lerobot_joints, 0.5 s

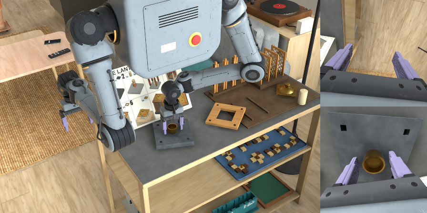R joints -13 27 -44 104 -34 -73 91, 191 -117 866, 1 0 -100, 14 99 0, 69. L joints -27 -2 6 126 4 -100 -10, 275 280 1009, 0 0 -100, 0 100 0, 94. Torso joints 661. Base. Camera -991 533 1966, 72 -36 -59, -48 -87 -5
{"right_j1.pos": -12.5, "right_j2.pos": 27.5, "right_j3.pos": -44.1, "right_j4.pos": 104.2, "right_j5.pos": -34.4, "right_j6.pos": -72.6, "right_j7.pos": 91.0, "right_grip.pos": 74, "left_j1.pos": -26.6, "left_j2.pos": -2.1, "left_j3.pos": 5.7, "left_j4.pos": 126.5, "left_j5.pos": 3.8, "left_j6.pos": -99.8, "left_j7.pos": -9.8, "left_grip.pos": 100, "t1.pos": 661.3, "forward.pos": 0.0, "left.pos": 0.0, "turn_left.pos": 0.0}

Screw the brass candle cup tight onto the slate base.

{"right_j1.pos": -8.1, "right_j2.pos": 29.0, "right_j3.pos": -48.0, "right_j4.pos": 103.4, "right_j5.pos": -41.9, "right_j6.pos": -71.3, "right_j7.pos": 80.3, "right_grip.pos": 74, "left_j1.pos": -26.6, "left_j2.pos": -2.2, "left_j3.pos": 5.8, "left_j4.pos": 126.5, "left_j5.pos": 3.8, "left_j6.pos": -99.8, "left_j7.pos": -9.8, "left_grip.pos": 100, "t1.pos": 661.3, "forward.pos": 0.1, "left.pos": 0.0, "turn_left.pos": 0.0}
